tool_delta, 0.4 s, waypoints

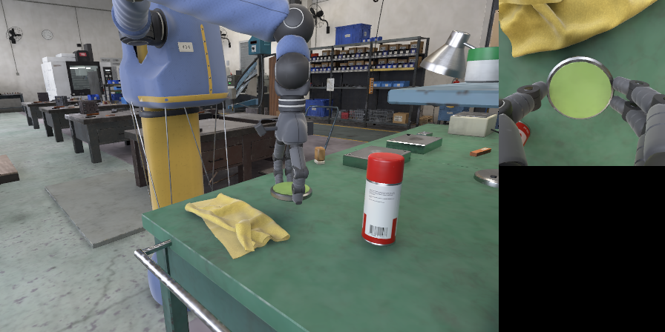R 93 250 695, 0 100 2, -14 -2 99, 90, tips 0 -60 177, 15 52 178, -15 53 178. Camera 1175, -1 28 96, 100 3 0

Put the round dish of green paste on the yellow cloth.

R529426513501500500485t500517499i500485499m500485499
